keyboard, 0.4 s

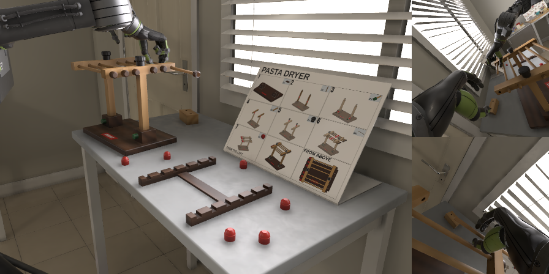R -167 138 1190, 19 97 17, 72 -25 65, 22, tips 15 28 125, 24 65 125, 6 65 125, -10 40 66, -22 39 60. L -328 63 1387, 35 91 -23, -76 42 50, 46, tips 15 -16 124, 23 -77 125, 6 -77 125, -10 -40 66, -21 -39 59. Base. Camera 401, 0 33 95, 100 0 0

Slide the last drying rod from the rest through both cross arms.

R> d1 w1 x11 thumb 0 9 1 index -1 -4 0 middle -2 -5 0
